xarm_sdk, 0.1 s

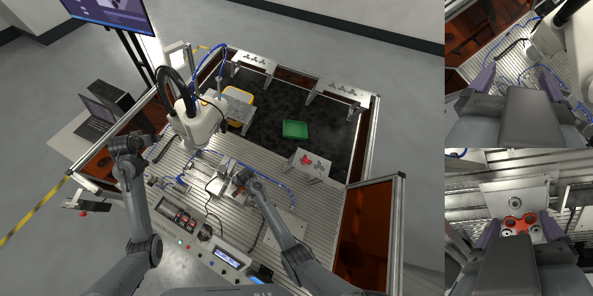R 393 -120 183, 0 0 -100, -44 -90 0, 86. L 564 336 484, 56 9 -82, 17 -99 0, 94. Base. Camera 221 -2 1097, 42 -2 -91, -4 -100 0
right.set_servo_cartesian([392.7, -119.6, 183.2, 179.8, 0.1, -26.2])
right.set_gripper_position(778)
left.set_servo_cartesian([563.5, 336.0, 484.1, 179.7, -34.9, 10.0])
left.set_gripper_position(850)
base.move(0.0, 0.0, 0.0)

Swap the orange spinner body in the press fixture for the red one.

right.set_servo_cartesian([392.9, -119.4, 183.2, 179.9, 0.1, -26.2])
right.set_gripper_position(579)
left.set_servo_cartesian([563.3, 335.9, 483.9, 179.7, -34.9, 10.0])
base.move(-0.1, 0.0, 0.0)
